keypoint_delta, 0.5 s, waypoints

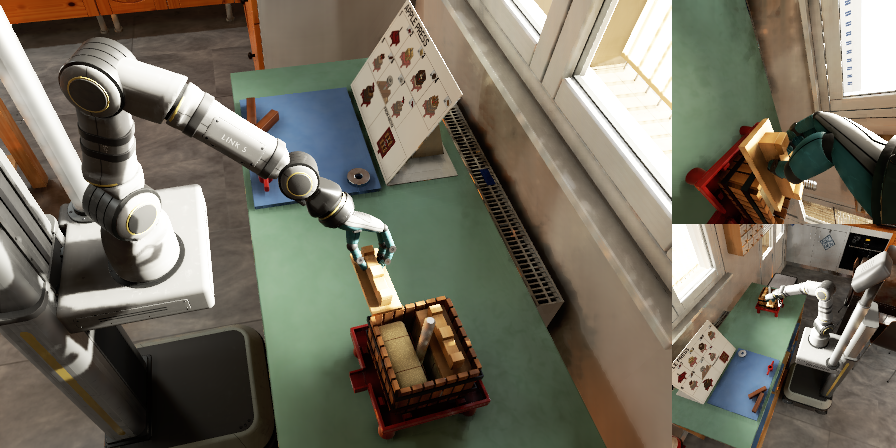R 69 771 532, 13 87 -47, 96 1 28, 15, tips 13 26 104, 18 53 105, 3 54 105. Base. Camera 987, 1 78 63, 100 -1 0

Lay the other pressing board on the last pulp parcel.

R528512419512500504484500496t501518493i499488496m500494498 B500500500
